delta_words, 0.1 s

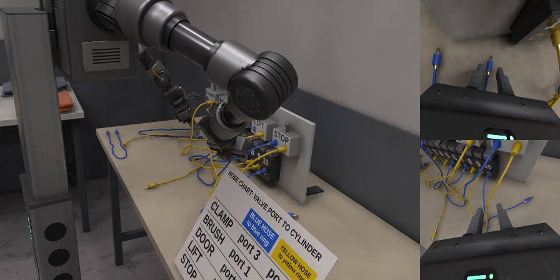R 98 494 1096, 35 71 61, 87 0 -50, 30. L -40 644 1724, 55 84 -1, -1 -1 -100, 30. Base. Camera 687, 1 37 93, 100 -3 0

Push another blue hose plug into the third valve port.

R right 0 L right 7 down 15 tipaway 0 B500500500
